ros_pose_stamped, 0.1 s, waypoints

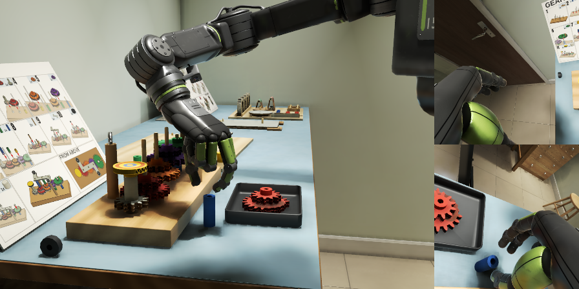R 423 -180 900, 0 0 -100, -59 80 0, 32, tips 15 23 124, 24 70 125, 6 70 125, -10 40 66, -21 39 60. L 424 -46 1273, 0 0 -100, -100 0 0, 96, tips 15 12 123, 21 -106 124, 4 -106 125, -13 -107 122, -28 -104 102. Base. Camera 665 493 1108, -35 -91 -20, -93 36 0
right_pose: {position: {x: 0.4232, y: -0.1803, z: 0.8999}, orientation: {x: -0.313, y: 0.950, z: 0.002, w: 0.000}}
right_gripper: {position: 0.0317}
right_thumb: {thumb_x: 0.0149, thumb_y: 0.0234, thumb_z: 0.1243}
right_index: {index_x: 0.0239, index_y: 0.0701, index_z: 0.1251}
right_middle: {middle_x: 0.0060, middle_y: 0.0701, middle_z: 0.1253}
right_ring: {ring_x: -0.0097, ring_y: 0.0401, ring_z: 0.0661}
right_little: {little_x: -0.0215, little_y: 0.0389, little_z: 0.0595}
left_pose: {position: {x: 0.4236, y: -0.0457, z: 1.2728}, orientation: {x: -0.707, y: 0.707, z: 0.001, w: 0.000}}
left_gripper: {position: 0.0960}
left_thumb: {thumb_x: 0.0150, thumb_y: 0.0120, thumb_z: 0.1231}
left_index: {index_x: 0.0211, index_y: -0.1056, index_z: 0.1242}
left_middle: {middle_x: 0.0040, middle_y: -0.1062, middle_z: 0.1253}
left_ring: {ring_x: -0.0126, ring_y: -0.1069, ring_z: 0.1215}
left_little: {little_x: -0.0281, little_y: -0.1044, little_z: 0.1022}
base: {forward: 0.0000, left: 0.0000, turn_left: 0.000}

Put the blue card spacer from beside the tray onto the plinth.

right_pose: {position: {x: 0.4229, y: -0.1823, z: 0.8707}, orientation: {x: -0.310, y: 0.951, z: 0.000, w: 0.001}}
right_gripper: {position: 0.0320}
right_thumb: {thumb_x: 0.0149, thumb_y: 0.0234, thumb_z: 0.1246}
right_index: {index_x: 0.0240, index_y: 0.0700, index_z: 0.1254}
right_middle: {middle_x: 0.0060, middle_y: 0.0704, middle_z: 0.1258}
right_ring: {ring_x: -0.0098, ring_y: 0.0401, ring_z: 0.0662}
right_little: {little_x: -0.0211, little_y: 0.0389, little_z: 0.0590}
left_pose: {position: {x: 0.4244, y: -0.0451, z: 1.2726}, orientation: {x: -0.707, y: 0.707, z: 0.001, w: 0.000}}
base: {forward: -0.0004, left: 0.0003, turn_left: 0.000}
